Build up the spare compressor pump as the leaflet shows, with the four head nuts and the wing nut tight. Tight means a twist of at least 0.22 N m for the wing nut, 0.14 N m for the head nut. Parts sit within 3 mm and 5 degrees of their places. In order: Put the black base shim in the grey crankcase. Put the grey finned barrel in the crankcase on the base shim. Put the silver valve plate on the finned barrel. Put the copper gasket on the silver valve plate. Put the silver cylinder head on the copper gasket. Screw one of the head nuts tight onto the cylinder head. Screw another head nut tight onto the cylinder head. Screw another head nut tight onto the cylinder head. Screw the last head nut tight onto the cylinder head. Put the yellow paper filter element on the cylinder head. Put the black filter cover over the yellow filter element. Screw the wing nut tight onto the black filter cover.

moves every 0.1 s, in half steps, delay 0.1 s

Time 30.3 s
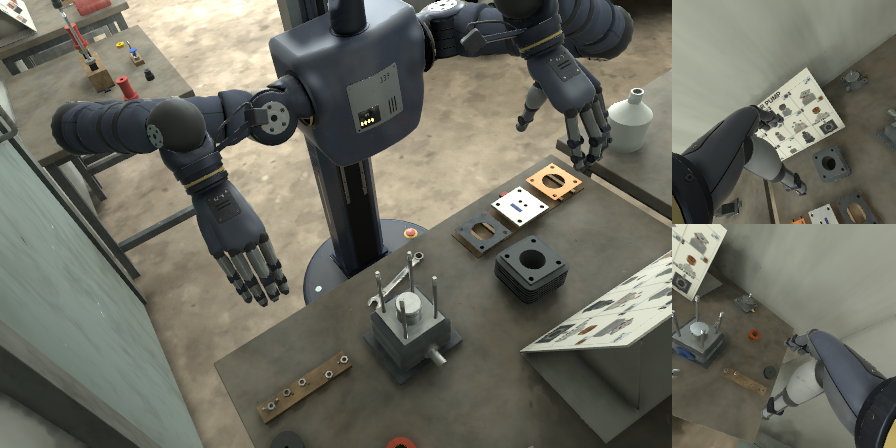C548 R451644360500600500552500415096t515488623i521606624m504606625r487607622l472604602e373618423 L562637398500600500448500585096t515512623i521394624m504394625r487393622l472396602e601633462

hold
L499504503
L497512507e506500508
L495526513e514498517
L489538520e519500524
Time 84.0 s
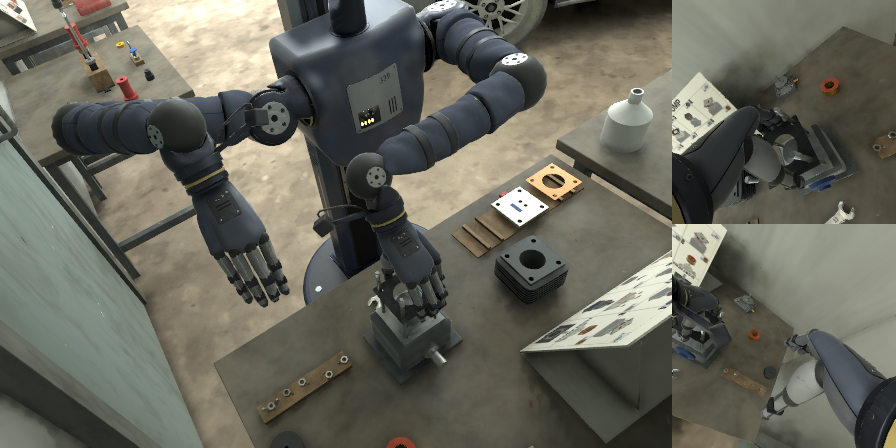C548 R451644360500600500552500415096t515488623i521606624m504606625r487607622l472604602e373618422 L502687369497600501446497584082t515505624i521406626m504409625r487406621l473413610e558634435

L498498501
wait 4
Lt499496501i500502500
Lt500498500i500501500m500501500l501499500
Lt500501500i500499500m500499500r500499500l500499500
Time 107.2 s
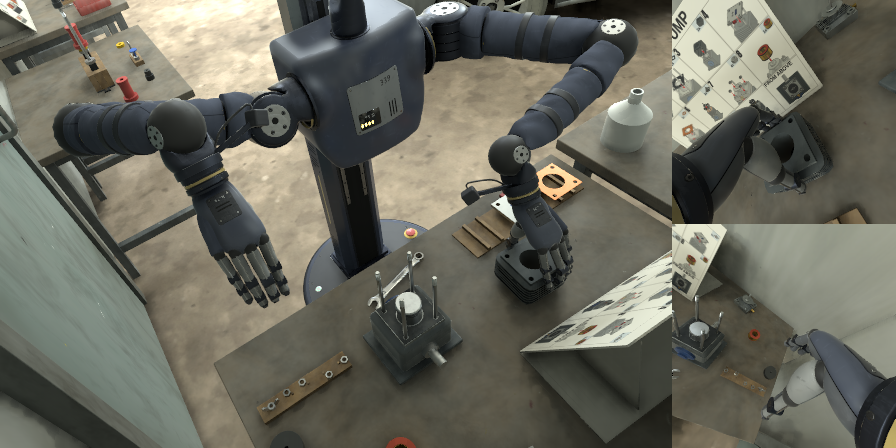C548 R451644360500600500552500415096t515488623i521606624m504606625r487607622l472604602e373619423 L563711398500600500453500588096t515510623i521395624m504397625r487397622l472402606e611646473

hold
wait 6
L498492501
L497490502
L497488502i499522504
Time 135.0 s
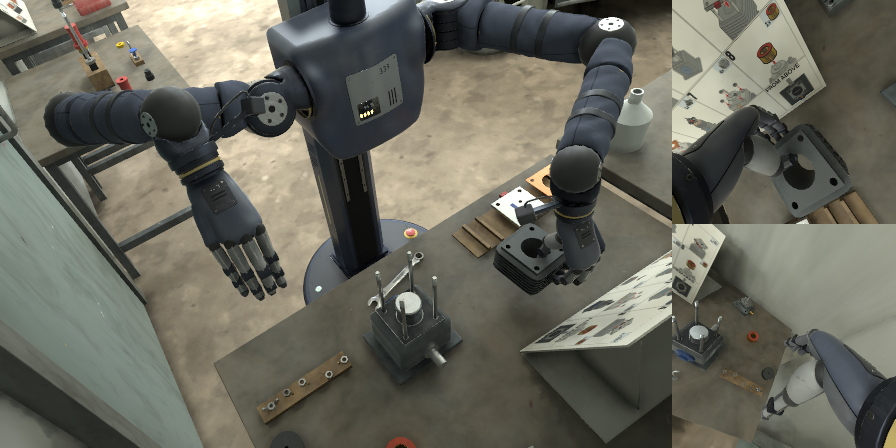C548 R452637360500600500552500415096t515488623i521606624m504606625r487607622l472604602e373613422 L569701389478590537456457579025t518470624i522430626m505431627r487435622l473437609e605639464

R498452504e502456499 L498438501e499454498
R496456505e500458500 L501440502e499454498
R496456505e500458500 L499442503e499454498
R496456505e500458500 L498442501e499454498
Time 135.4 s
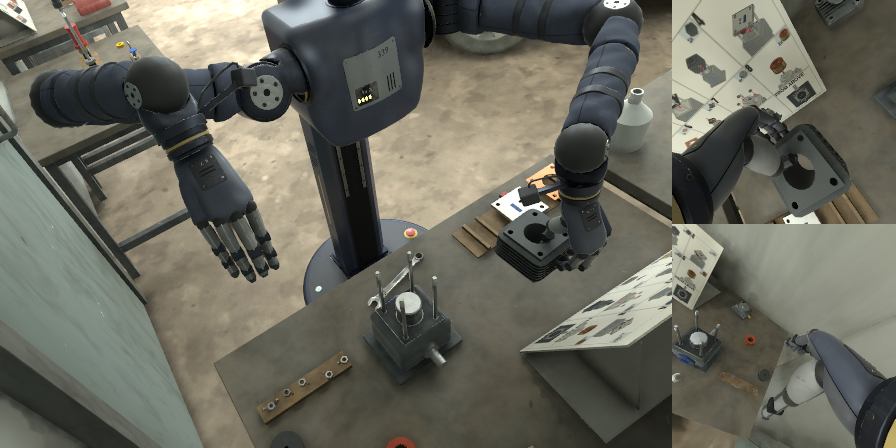C548 R452627360500600500552500415096t515488623i521606624m504606625r487607622l472604602e373603423 L569691389478590537456457579025t518470624i522430626m505431627r487435622l473437609e605630464

R496456505e500458500 L498442501e499452498
R498458504e500460500 L498444501e499454498
R498460504e500460500 L498444501e499456498
R496458505e500460500 L498444501e499456498
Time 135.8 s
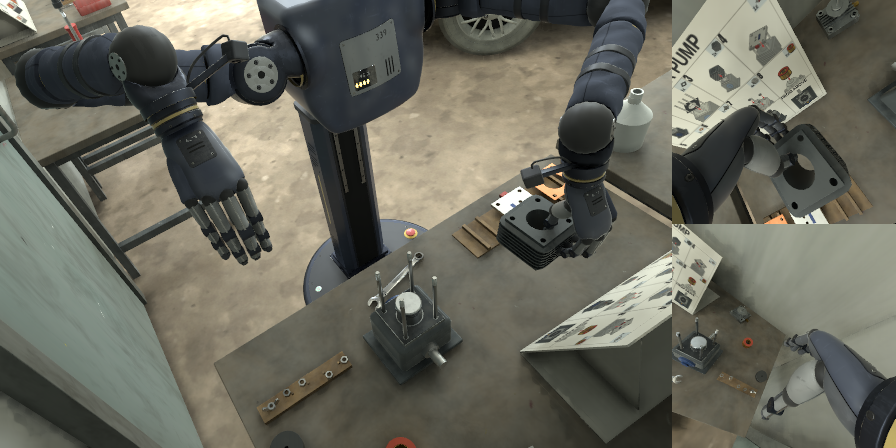C548 R452618360500600500552500415096t515488623i521606624m504606625r487607622l472604602e373594423 L569682389478590537456457579025t519470624i522430626m504431627r487435622l473437609e605620464

R496456505e500460500 L498444501e499454498
R496462505e499464498 L498448501e499458498
R496474505e496470498 L498460501e499464498
R498488504 L498474501
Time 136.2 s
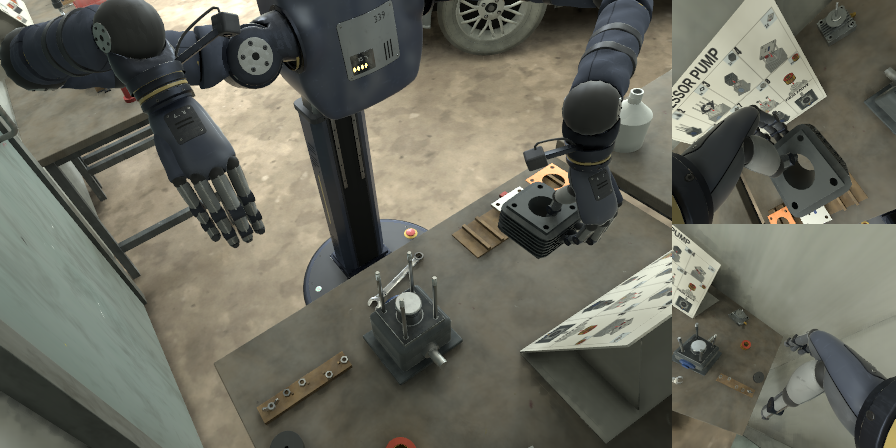C548 R452610360500600500552500415096t515488623i521606624m504606625r487607622l472604602e373585422 L569673389478590537456457579025t519470624i522430626m504431627r487435622l473437609e605612464

R498496504
hold
hold
hold
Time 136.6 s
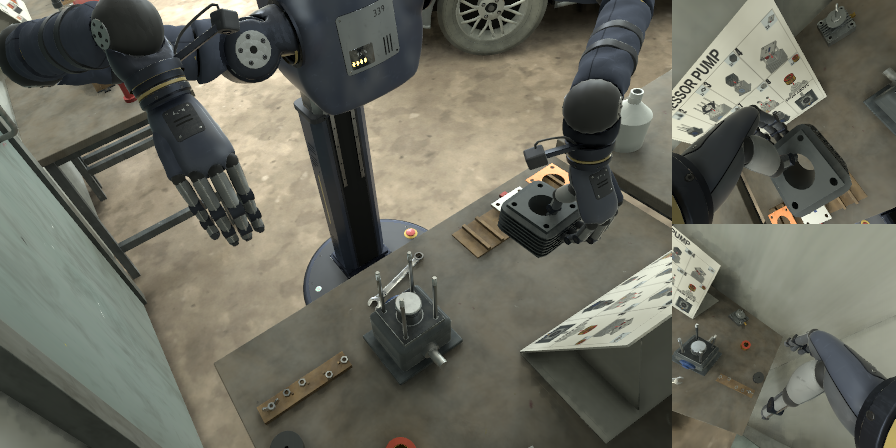C548 R452609360500600500552500415096t515488623i521606624m504606625r487607622l472604602e373583422 L569673389478590537456457579025t519470624i522430626m504431627r487435622l473437609e605610464

L496478501
L492474498
L486468497504502502500
L481462496
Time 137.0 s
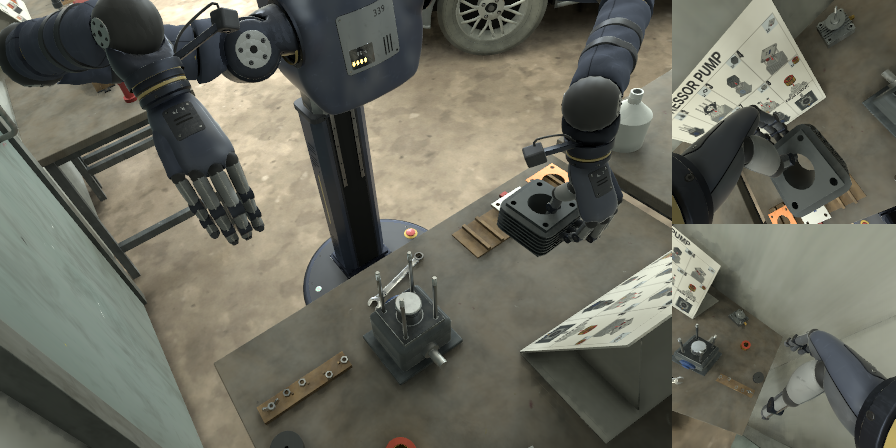C548 R452609360500600500552500415096t515488623i521606624m504606625r487607622l472604602e373583422 L568672389478590537456457579025t519470624i522430626m504431627r487435622l473437609e604609463

L475454495503504501500
L471448493
L471448493503504501500
L471448493503504501500
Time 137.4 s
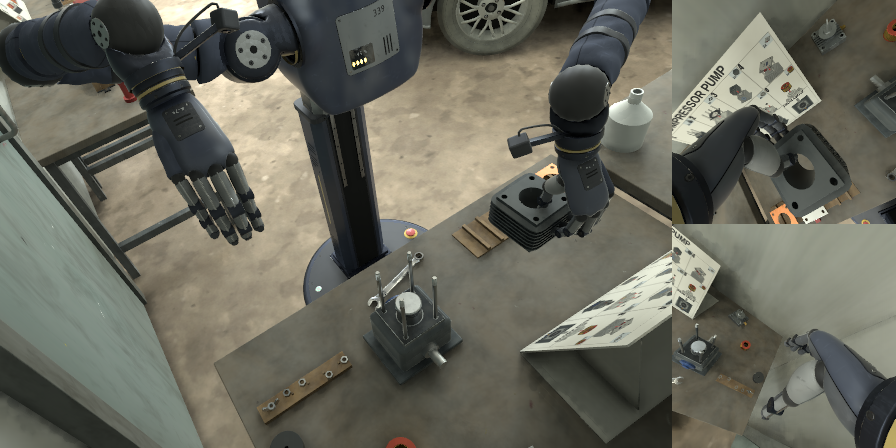C548 R452609360500600500552500415096t515488623i521606624m504606625r487607622l472604602e373583422 L563665387481591537457458580025t519470624i522430626m504431627r487435622l473437609e602606461

L473450492503504501500
L473450489503502501500
L472454491503502501500
L469458490
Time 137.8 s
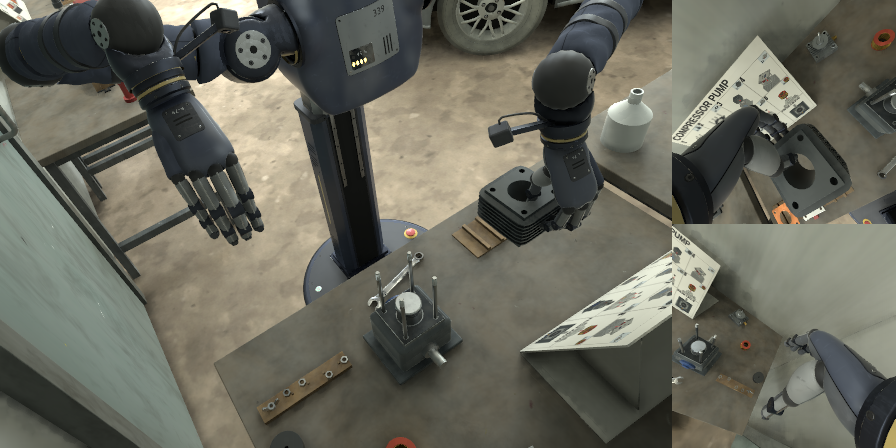C548 R452609360500600500552500415096t515488623i521606624m504606625r487607622l472604602e373583422 L557658385484592536458460582025t519470624i522430626m504431627r487435622l473437609e599603457

L465466488504502502500
L461472486
L458478485
L458480485e470490477
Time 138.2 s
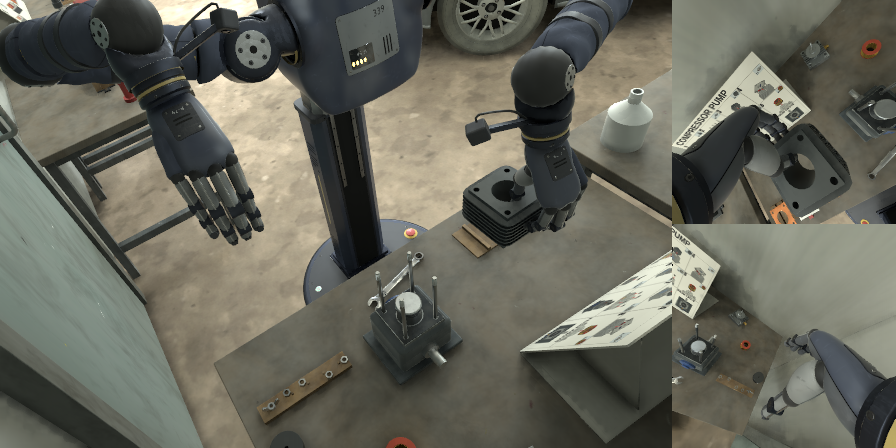C548 R452609360500600500552500415096t515488623i521606624m504606625r487607622l472604602e373583422 L550655382485592536459461582025t519470624i522430626m504431627r487435622l473437609e594601453

L460482484
L460480484
L460482484
L460482484
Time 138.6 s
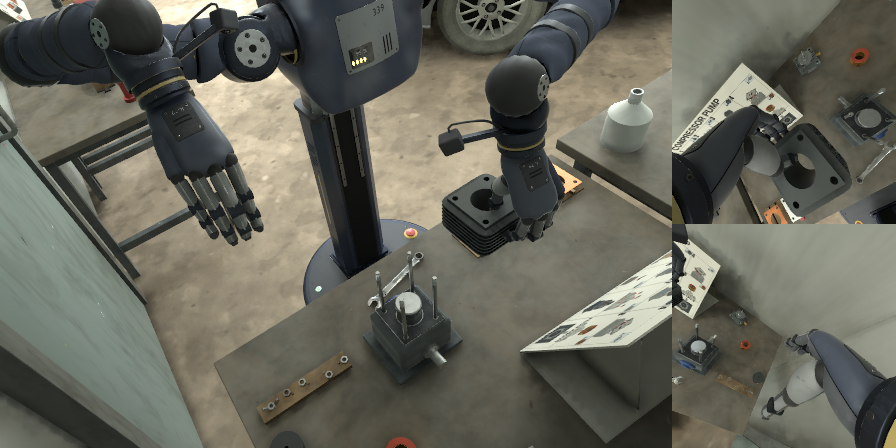C548 R452609360500600500552500415096t515488623i521606624m504606625r487607622l472604602e373583422 L541654378485592537459460582025t519470624i522430626m504431627r487435622l473437609e587600448

L461482483
L461482483
L464484486
L462486487e465494485
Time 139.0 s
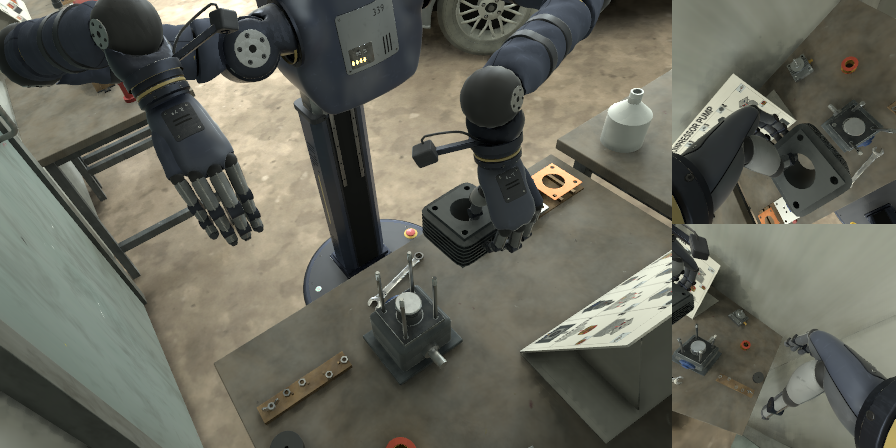C548 R452609360500600500552500415096t515488623i521606624m504606625r487607622l472604602e373583422 L532654373485592537459460582025t519470624i522430626m504431627r487435622l473437609e579600443

L461484486
L460484484
L461484486
L461486486
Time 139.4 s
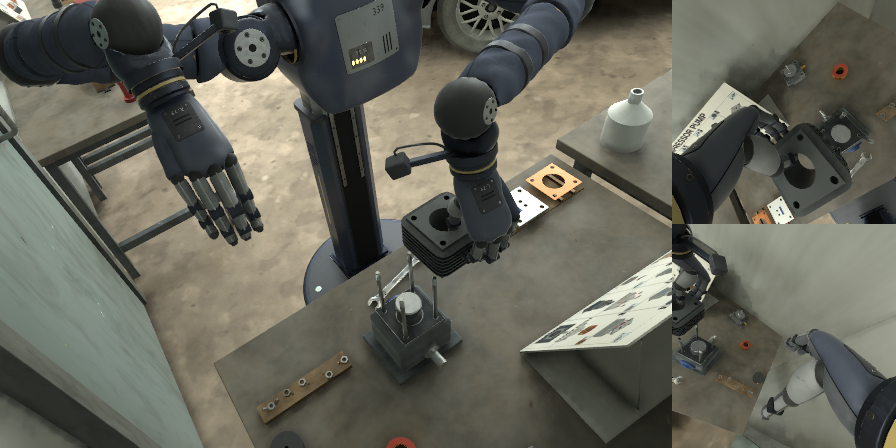C548 R451609360500600500552500415096t515488623i521606624m504606625r487607622l472604602e373583422 L524654370485592537459460582025t519470624i522429626m504431627r487436622l473437609e571600439

L461486486
L461484486
L461484486
L461484486
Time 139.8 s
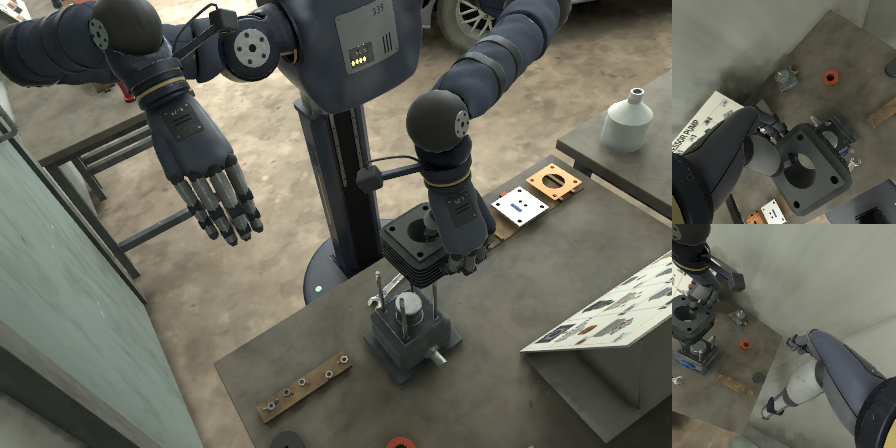C548 R451609360500600500552500415096t515488623i521606624m504606625r487607622l472604602e373583422 L515654365485592537459460582025t519470624i522429626m504431627r487436622l473437609e561601435

L465486488
L470486492
L483488497
L494490499
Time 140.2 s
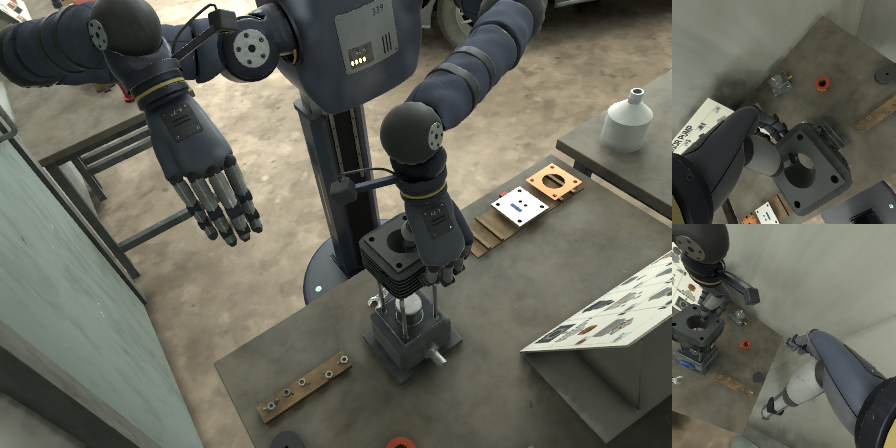C548 R451609359500600500552500415096t515488623i521606624m504606625r487607622l472604602e373583422 L507654362485592537459460582025t519470624i522429626m504431627r487436622l473437609e552602433

hold
hold
hold
hold
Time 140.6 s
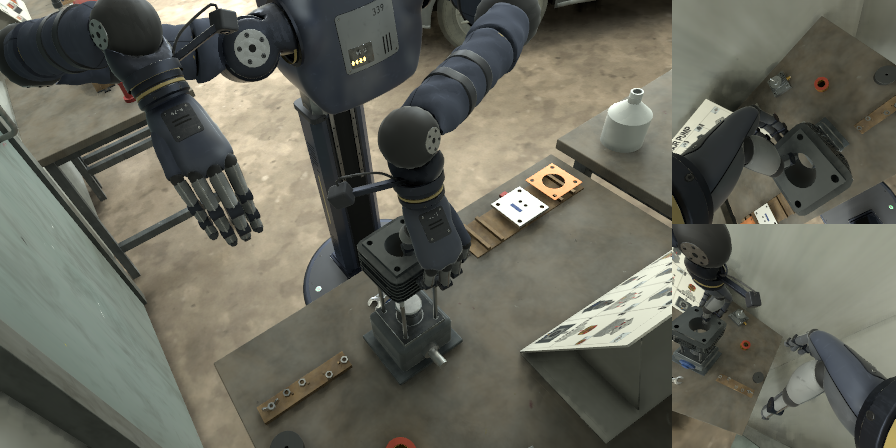C548 R451609360500600500552500415096t515488623i521606624m504606625r487607622l472604602e373583422 L507655362485592537459460582025t519470624i522429626m504431627r487436622l473437609e550602433

hold
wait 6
L503484508
hold
hold
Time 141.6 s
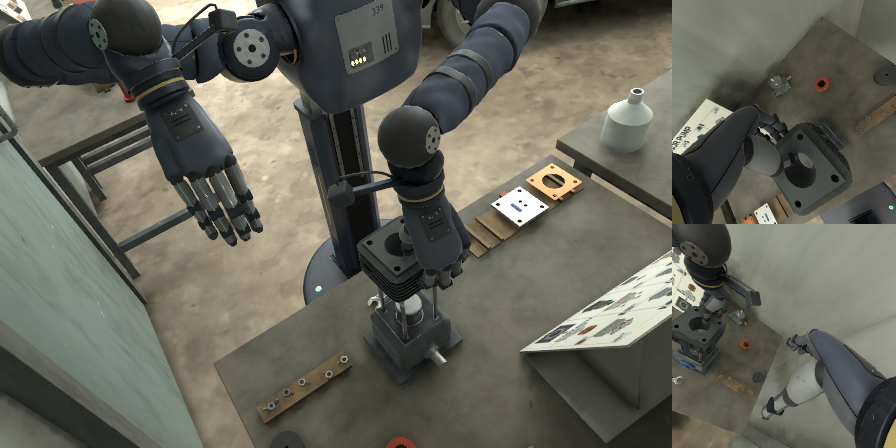C548 R451609360500600500552500415096t515488623i521606624m504606625r487607622l472604602e373583422 L507655362485592536459461582025t519470624i522429626m504431627r487436622l473437609e551602433

hold
hold
hold
L501486504504502502500
hold
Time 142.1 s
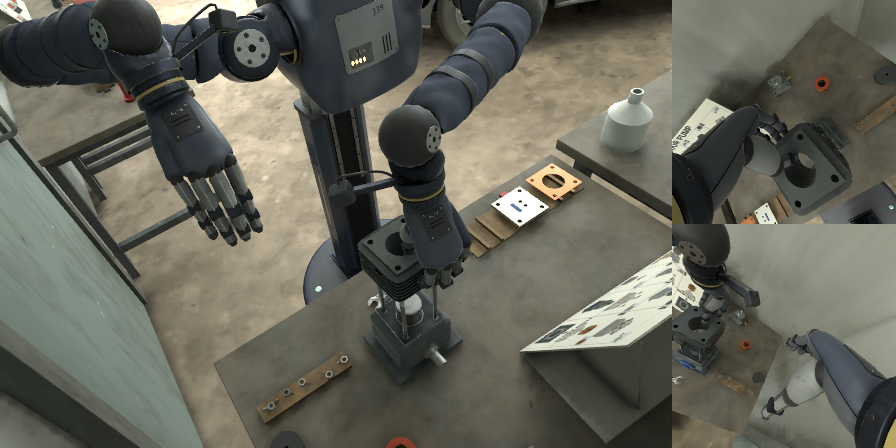C548 R451609360500600500552500415096t515488623i521606624m504606625r487607622l472604602e373583422 L508655362485592536459461582025t519470624i522429626m504431627r487436622l473437609e551602433

L501488504507502503500
L501488504507504503500
L501490504506504501500
L502490503506504501500
